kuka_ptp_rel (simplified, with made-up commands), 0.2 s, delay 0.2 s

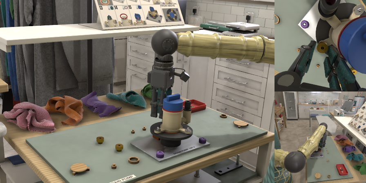R joints 120 53 76 109 -70 -94 -143, 678 -252 108, 0 0 -100, -30 95 0, 32. Torso joints 406. Camera -42 660 533, 64 -71 -30, -73 -68 3

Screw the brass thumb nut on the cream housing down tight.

PTP_REL {A1 1.36, A2 0.49, A3 -1.71, A4 0.11, A5 0.44, A6 0.57, A7 21.63}
GRIP(15.6)
